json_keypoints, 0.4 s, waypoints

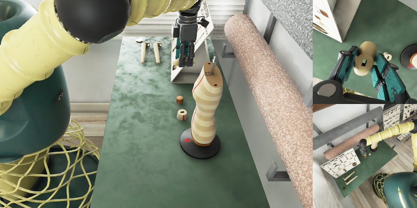R 598 232 188, 0 0 -100, 37 -93 0, 43. Base. Camera 678 -607 698, -16 73 -66, 98 22 1
{"arm": {"points": [597.3, 231.1, 307.5, 586.1, 260.7, 187.6, 609.1, 202.5, 187.4]}, "base": [0.0, 0.0, 0.000]}

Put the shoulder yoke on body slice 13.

{"arm": {"points": [605.6, 188.6, 423.6, 584.3, 207.5, 303.6, 625.9, 169.3, 303.5]}, "base": [0.0, 0.1, 0.000]}
